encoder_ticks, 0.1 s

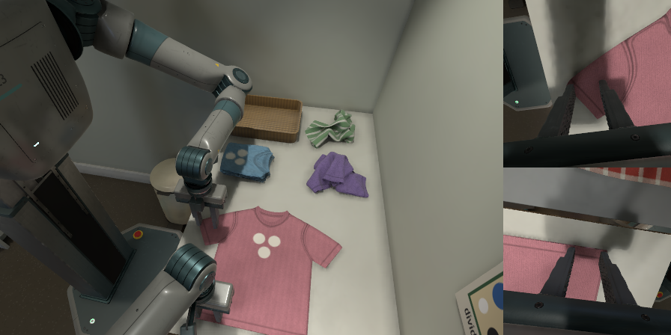R joints 45 42 -69 115 -124 93 -25, 485 -206 23, 0 0 -100, -100 -1 0, 40. L joints 55 23 -90 119 55 -94 6, 404 36 25, 0 0 -100, 100 1 0, 40. Torso joints 778. Base. Camera 634 -385 772, -15 66 -74, 98 21 -1
2560,2523,1267,3358,637,3110,1766,40,2675,2306,1027,3404,2678,979,2114,40,778,0,0,2048

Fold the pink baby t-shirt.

2557,2525,1267,3361,633,3107,1770,43,2673,2308,1027,3406,2674,982,2113,40,778,0,0,2048
